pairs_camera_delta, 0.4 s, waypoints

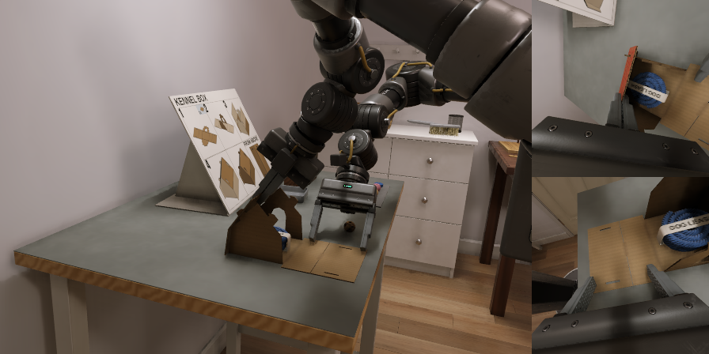R 142 122 856, -28 86 -42, -93 -13 35, 90. L -9 35 818, -56 73 40, 74 65 -14, 1. Camera 346, 4 -97 -25

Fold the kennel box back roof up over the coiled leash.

R: position x=-1 y=+6 z=+3 rotation rx=+0.8 ry=+0.3 rz=+0.0 grip=+1 | L: position x=+3 y=+3 z=+1 rotation rx=+0.4 ry=-0.2 rz=+0.9 grip=-1
